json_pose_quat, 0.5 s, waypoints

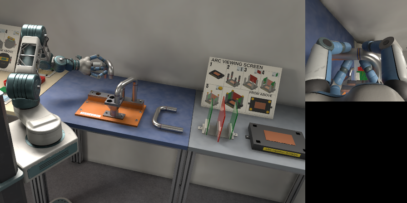R 624 225 1020, 88 -44 -17, -27 -78 57, 33, tips 0 -28 156, 31 0 156, 0 24 156, -27 0 155. Base. Camera -450 -876 1695, 71 49 -50, 61 -79 9
{"arm": {"position": [0.624, 0.225, 1.020], "rotation": [0.330, 0.764, 0.059, 0.551], "gripper": 0.033, "thumb": [0.000, -0.028, 0.156], "index": [0.031, 0.000, 0.156], "middle": [0.000, 0.024, 0.156], "ring": [-0.027, 0.000, 0.155]}, "base": [0.000, 0.000, 0.000]}

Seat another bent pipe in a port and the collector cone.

{"arm": {"position": [0.621, 0.223, 1.024], "rotation": [0.352, 0.745, 0.070, 0.563], "gripper": 0.019, "thumb": [0.000, -0.005, 0.144], "index": [-0.006, -0.002, 0.135], "middle": [0.001, -0.009, 0.136], "ring": [0.006, -0.002, 0.137]}}
